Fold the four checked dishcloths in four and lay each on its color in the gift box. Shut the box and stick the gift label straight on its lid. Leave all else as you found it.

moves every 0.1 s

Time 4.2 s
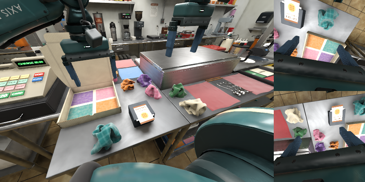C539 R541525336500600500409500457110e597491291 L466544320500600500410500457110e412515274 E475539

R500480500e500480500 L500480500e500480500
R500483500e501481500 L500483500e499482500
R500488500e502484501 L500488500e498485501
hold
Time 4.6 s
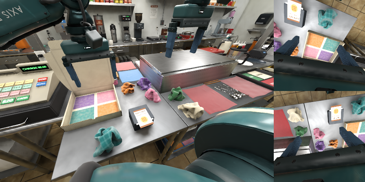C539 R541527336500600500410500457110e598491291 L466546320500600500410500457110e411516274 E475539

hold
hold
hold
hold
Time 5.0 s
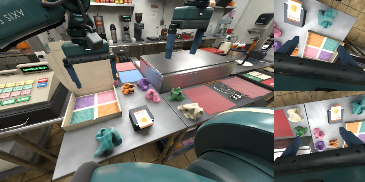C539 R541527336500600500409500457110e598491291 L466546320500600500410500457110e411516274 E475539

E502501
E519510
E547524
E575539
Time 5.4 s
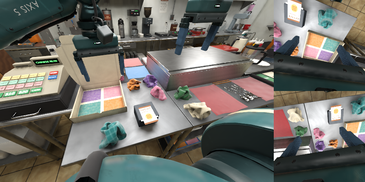C542 R552526331500600500405500468110e604490281 L476545324500600500405500467110e417515284 E481542

E588546
E580542
E553528
hold
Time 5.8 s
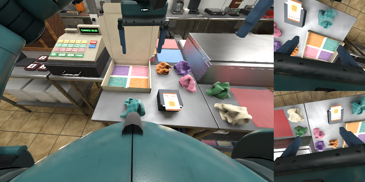C552 R581523312500600500400500498110e615487248 L506542328500600500400500498110e438512309 E499551

hold
hold
hold
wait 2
L495512496500493500460e490496498
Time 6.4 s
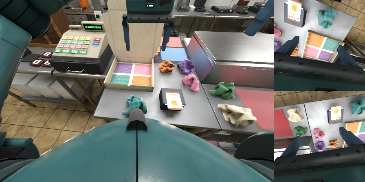C552 R583523311500600500400500500110e615487246 L508541328500600500400500500110e439512311 E500552

L491524492500485500460e480493496
L488528490500482500460e478493495
L488527490500482500460e481499497
L488527490500482500466
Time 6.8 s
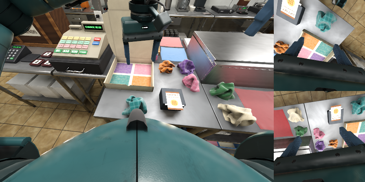C552 R583523311500600500400500500110e615487246 L504553324500600500403500476080e431510309 E500552

L489528491500483500500
L489528491499483500500
L489527490500482500500
L489527490500482500500
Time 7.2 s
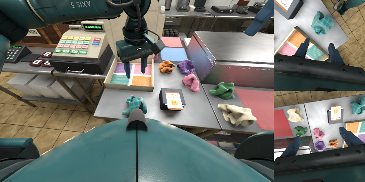C552 R583523311500600500400500500110e615487246 L499565320500600500413500451055e424514309 E500552

L490526490500483500500
L490526490500483500500e490515501
L490526490500483500500e488514500
L490527490500482500500
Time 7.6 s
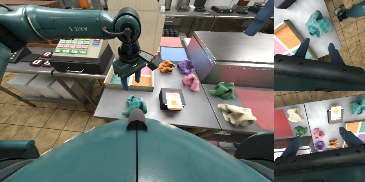C552 R583523311500600500400500500110e615487246 L495575316500600500427500432055e419520309 E500552

L489528491500482500500
L488528491500483500500
L488528490500483500500
L488528490500482500500
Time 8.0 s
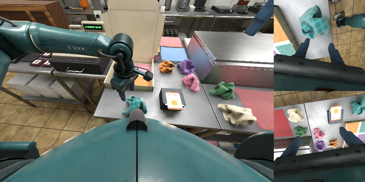C552 R583522311500600500400500500110e615487246 L489589312500600500450500413055e415524309 E500552

L489528490500482500500
L490528490500483500500
L490528490500483500500
L490528490500483500500
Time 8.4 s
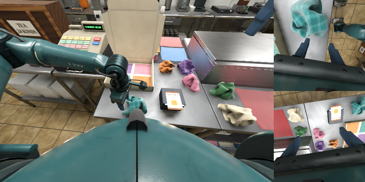C552 R583522311500600500400500500110e615487246 L484601307500600500475500403055e411531308 E500552

L490526491500483500500
L494516494500490500500
L498506498500497500500
hold
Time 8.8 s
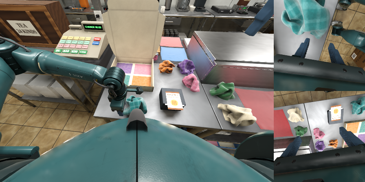C552 R583522311500600500400500500110e615487246 L481609305500600500490500400055e409535307 E500552

hold
L500506500
L500512501
L501516501
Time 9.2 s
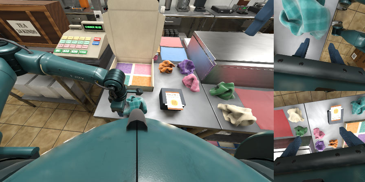C552 R583522311500600500400500500110e615487246 L481611305500600500490500400055e409537307 E500552

L502517501
L502518500e503507502
L501518500
L501517501
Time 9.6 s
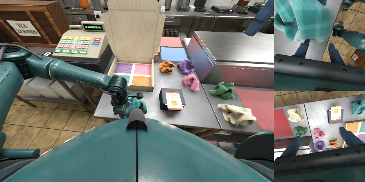C552 R583523311500600500400500500110e615487246 L482619305500600500490500400055e411541308 E500552

L501516500
L501509500
L500503500
hold
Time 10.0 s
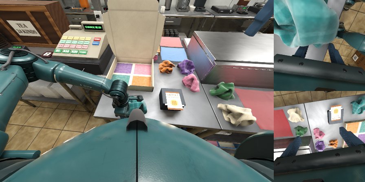C552 R583523311500600500400500500110e615487246 L482624305500600500490500400054e412543308 E500552

L500500500
L500500500500500500460
L500500500500500500460
L500500500500500500460
L500500500500500500460
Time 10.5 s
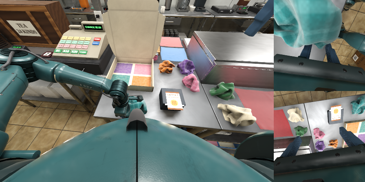C552 R583523311500600500400500500110e615487246 L482624305500600500490500400033e412543308 E500552

L500500500500500500490
L500500500500500500490
L500500500500500500492
hold
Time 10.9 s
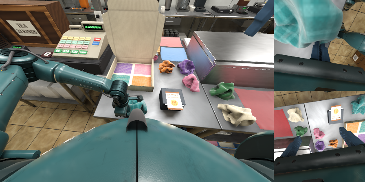C552 R583523311500600500400500500110e615487246 L482623305500600500490500400002e412543308 E500552

L500500500500500500495
hold
hold
hold
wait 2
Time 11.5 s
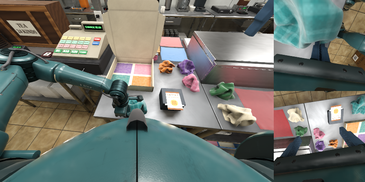C552 R583523311500600500400500500110e615487246 L482623305500600500490500400002e412543308 E500552

L500492501
L500484502
L500481503
L500482503
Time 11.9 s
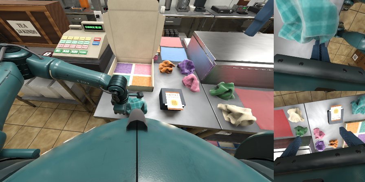C552 R583523311500600500400500500110e615487246 L482617306500600500490500400002e411540308 E500552

L499482503
L498482503
L499482502
L500481501
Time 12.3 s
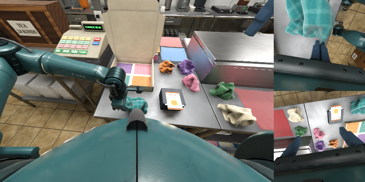C552 R583523311500600500400500500110e615487246 L482609307500600500490500400002e409536308 E500552

L501481502
L501482503
L500478504e498484498
L500473505
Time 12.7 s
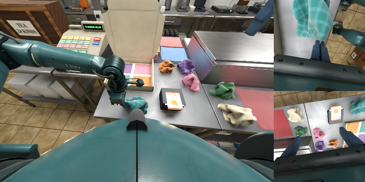C552 R583522311500600500400500500110e615486246 L482599309500600500490500400002e409530307 E500552

L501470505
L500470505
L500470506
L499469506
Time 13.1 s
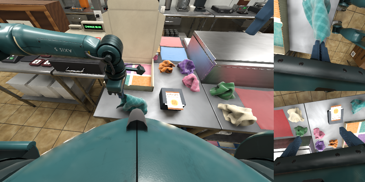C552 R583522311500600500400500500110e615486246 L482586311500600500490500400002e408523305 E500552

L499469505
L500470506
L500470506
L500470505
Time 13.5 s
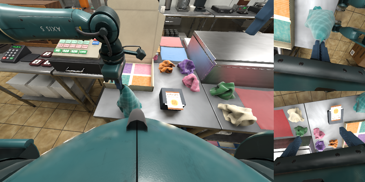C552 R583522311500600500400500500110e615487246 L482572313500600500490500400002e408518304 E500552

L501470505
L501470505e503484497
L501470506e503485497
L500471506e503485496
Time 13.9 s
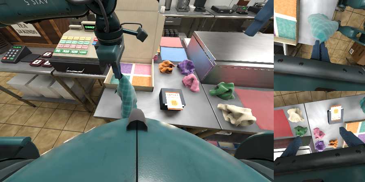C552 R583523311500600500400500500110e615487246 L482560316500600500490500400002e409512303 E500552

L500471506
L500470506
L499470506
L499470506
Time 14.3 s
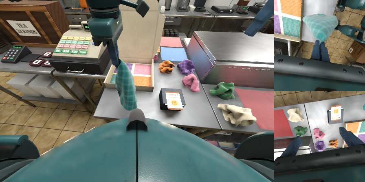C552 R583523311500600500400500500110e615487246 L482546318500600500490500400002e410506301 E500552

L500470506
L500472505
L500483503
hold
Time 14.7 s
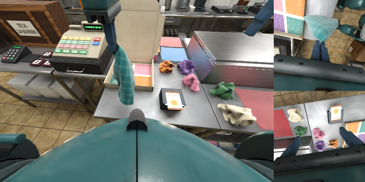C552 R583523311500600500400500500110e615487246 L482537320500600500490500400002e412502300 E500552

hold
L500500500
hold
hold
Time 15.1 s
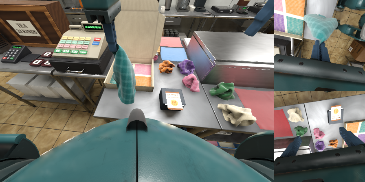C552 R583523311500600500400500500110e615487246 L482537320500600500490500400002e413502300 E500552

hold
hold
hold
hold
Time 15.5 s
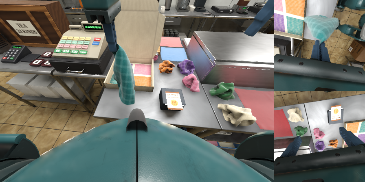C552 R583523311500600500400500500110e615487246 L482537320500600500490500400002e413502300 E500552

hold
hold
hold
hold
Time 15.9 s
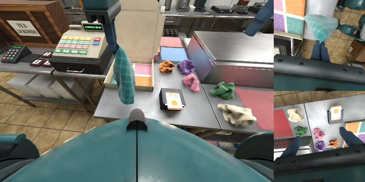C552 R583523311500600500400500500110e615487246 L482537320500600500490500400002e413502300 E500552

hold
hold
hold
hold
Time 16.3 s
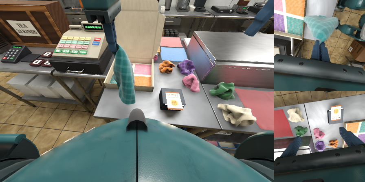C552 R583523311500600500400500500110e615487246 L482537320500600500490500400002e413502300 E500552

hold
hold
hold
hold
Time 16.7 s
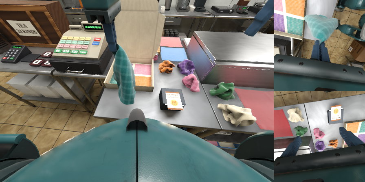C552 R583523311500600500400500500110e615487246 L482537320500600500490500400002e413502300 E500552

hold
hold
hold
hold
hold
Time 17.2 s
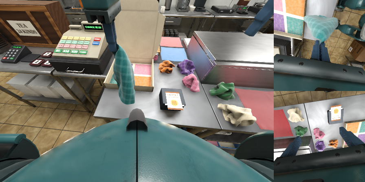C552 R583523311500600500400500500110e615487246 L482537320500600500490500400002e413502300 E500552

hold
hold
hold
hold
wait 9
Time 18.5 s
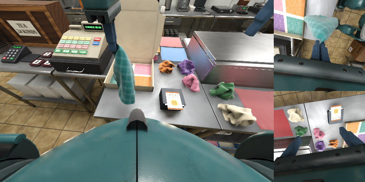C552 R583523311500600500400500500110e615487246 L482537320500600500490500400002e413502300 E500552

L500500500500492500500
L501499500500485500500
L501499501500483500500
L501500500500483500500
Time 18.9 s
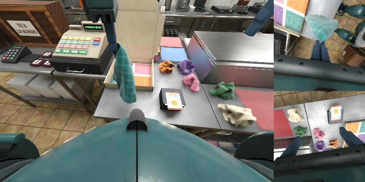C552 R583523311500600500400500500110e615487246 L482537320500600500511500401002e413501299 E500552

L500500500500483500500
L500499500500483500500e499493495
L500499500500482500500
L500500500500482500500
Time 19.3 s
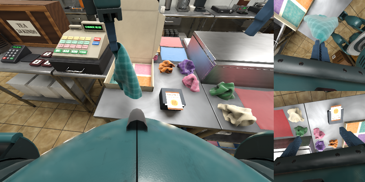C552 R583522311500600500400500500110e615487246 L482537320500600500537500407002e413498298 E500552

L499501500500483500500
L499500500500483500500
L500500500500483500500
L500500500500483500500
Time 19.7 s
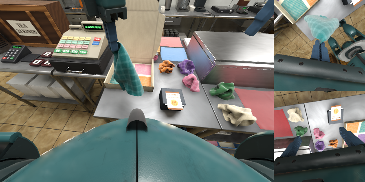C552 R583522311500600500400500500110e615487246 L482537320500600500559500419002e413497297 E500552

L500499500500483500500
L500499500500483500500
L501500500500483500500
L500500500501483500500
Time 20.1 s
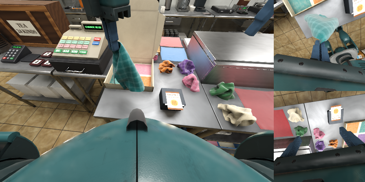C552 R583522311500600500400500500110e615487246 L482537320500600500578500437002e413495296 E500552

L500500500501483500500
L500500500500483500500
L500500500500483500500e501493495
L500500500500482500500
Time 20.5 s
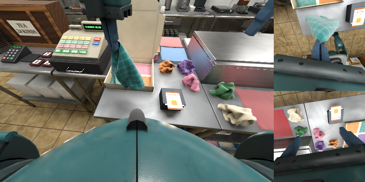C552 R583522311500600500400500500110e615487246 L482537320500600500591500460002e413493294 E500552

L500499499500482500500
L501500500500483500500
L501500500500483500500
L500500500500484500500
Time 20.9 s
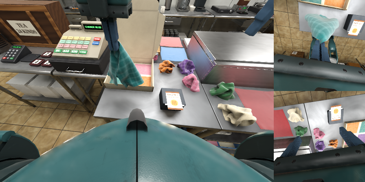C552 R583522311500600500400500500110e615487246 L482537320500600500598500482002e413491293 E500552

L500500500500490500500
hold
hold
hold
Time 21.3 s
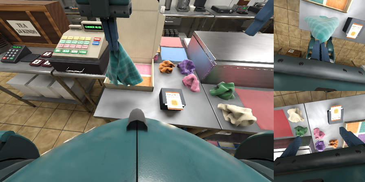C552 R583522311500600500400500500110e615487246 L482537320500600500600500491002e413491292 E500552

hold
hold
hold
hold
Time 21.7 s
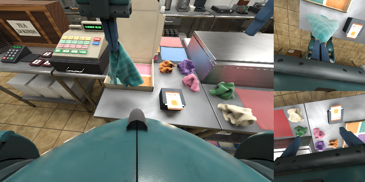C552 R583522311500600500400500500110e615487246 L482537320500600500600500491002e413491292 E500552

hold
hold
hold
hold
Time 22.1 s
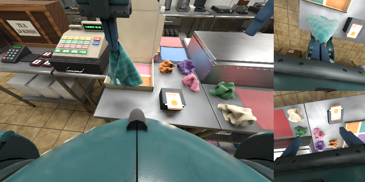C552 R583522311500600500400500500110e615487246 L482537320500600500600500490002e413491292 E500552

hold
hold
hold
hold
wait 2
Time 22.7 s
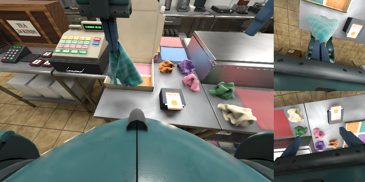C552 R583522311500600500400500500110e615487246 L482537320500600500600500490002e413491292 E500552

hold
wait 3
L500488503
L500477506
L500472507
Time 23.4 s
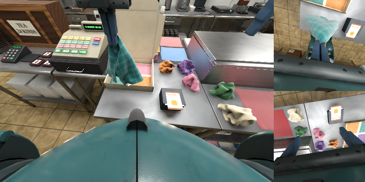C552 R583522311500600500400500500110e615487246 L482532321500600500600500490002e415489292 E500552

L500473508
L501473509
L502473509
L502473510
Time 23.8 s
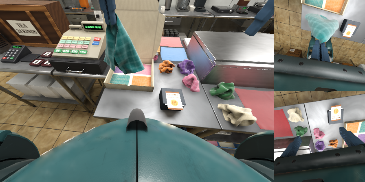C552 R583522311500600500400500500110e615487246 L482520325500600500600500490002e419486291 E500552

L501475510
L500485506
hold
L500500500
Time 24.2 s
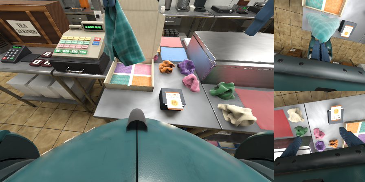C552 R583522311500600500400500500110e615487246 L483513327500600500600500490002e423485291 E500552

hold
hold
hold
hold
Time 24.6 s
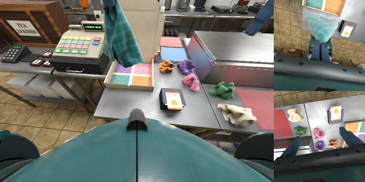C552 R583522311500600500400500500110e615487246 L483513327500600500600500490002e423485291 E500552

hold
hold
hold
hold
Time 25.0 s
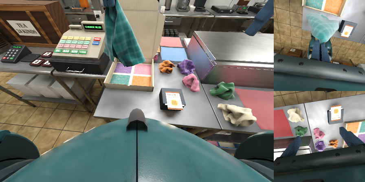C552 R583522311500600500400500500110e615487246 L483513327500600500600500490002e423485291 E500552

hold
hold
hold
hold
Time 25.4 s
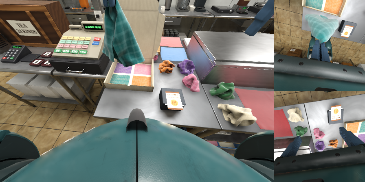C552 R583522311500600500400500500110e615487246 L483513327500600500600500490002e423485291 E500552

hold
hold
hold
hold
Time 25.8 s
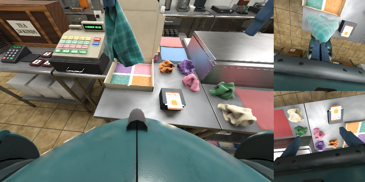C552 R583522311500600500400500500110e615487246 L483513327500600500600500490002e423485291 E500552

hold
hold
hold
L500507510
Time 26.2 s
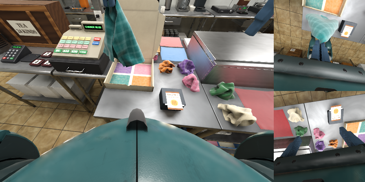C552 R583522311500600500400500500110e615487246 L483513328500600500600500490002e423485291 E500552

L500515519e503505507
L500519522e503507508
L500518521e503508508
L499517521
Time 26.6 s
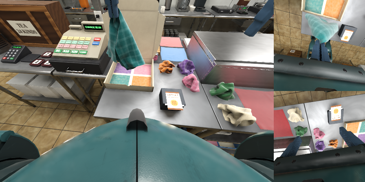C552 R583523311500600500400500500110e615487246 L483521337500600500600500490002e425488295 E500552

L499517522
L499517522
L499516519
L499510511
